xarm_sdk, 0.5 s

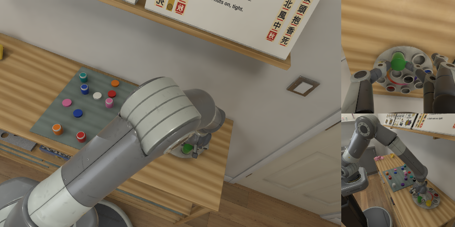R 533 -317 90, 8 1 -100, -8 100 0, 36, tips 0 -31 176, 30 94 177, 0 28 178, -30 94 177. Base. Camera 85 -201 926, 57 1 -82, 29 -94 19
arm.set_servo_cartesian([533.2, -316.8, 89.5, 180.0, 4.9, -175.5])
arm.set_gripper_position(199)
arm.move_thumb(0.0, -30.5, 175.6)
arm.move_index(30.3, 94.1, 176.7)
arm.move_middle(0.0, 28.5, 177.9)
arm.move_ring(-30.3, 94.4, 176.5)
base.move(0.0, 0.0, 0.0)

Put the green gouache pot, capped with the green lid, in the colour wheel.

arm.set_servo_cartesian([534.1, -314.4, 84.1, 180.5, 5.1, -175.5])
arm.set_gripper_position(116)
arm.move_thumb(0.0, -19.5, 172.6)
arm.move_index(30.3, 94.1, 176.8)
arm.move_middle(0.0, 9.6, 172.0)
arm.move_ring(-30.3, 94.3, 176.6)
